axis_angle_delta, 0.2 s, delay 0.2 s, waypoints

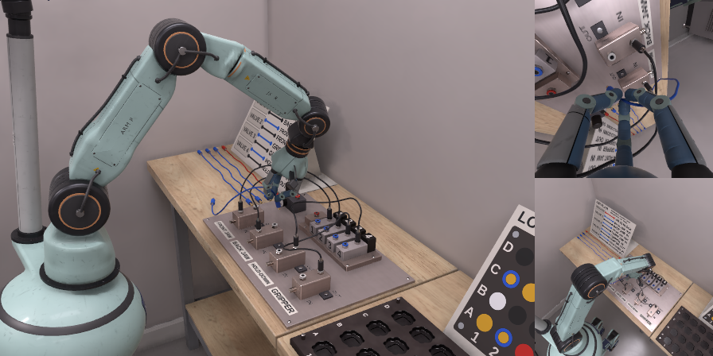R 439 -49 121, -15 39 -91, -41 81 42, 5, tips 0 -11 147, 8 5 147, -9 6 147. Camera -279 -1015 755, 53 73 -44, 81 -59 -2

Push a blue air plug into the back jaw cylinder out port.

position: -0.6 -0.7 0.4; rotation: 0.04 0.64 -0.77 9.6; gripper: 0.3; thumb: 0.0 0.2 0.0; index: 0.0 0.0 0.0; middle: 0.0 -0.1 0.0
